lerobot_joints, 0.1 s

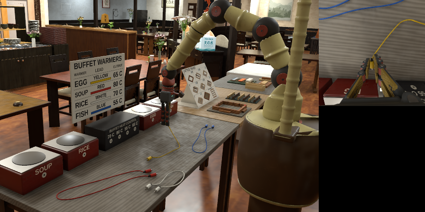R joints 1 31 30 85 1 34 -9, 631 -4 76, 0 1 -100, -13 99 1, 13. Torso joints 330. Base. Camera -243 1490 674, 50 -82 -28, -84 -54 4
{"j1.pos": 0.7, "j2.pos": 30.6, "j3.pos": 30.2, "j4.pos": 85.2, "j5.pos": 0.9, "j6.pos": 33.8, "j7.pos": -9.1, "grip.pos": 10, "t1.pos": 330.0, "forward.pos": 0.0, "left.pos": 0.0, "turn_left.pos": 0.0}

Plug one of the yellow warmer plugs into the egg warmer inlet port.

{"j1.pos": 3.1, "j2.pos": 33.7, "j3.pos": 28.9, "j4.pos": 81.6, "j5.pos": 0.0, "j6.pos": 35.8, "j7.pos": -8.2, "grip.pos": 7, "t1.pos": 330.0, "forward.pos": 0.2, "left.pos": -0.2, "turn_left.pos": 0.0}
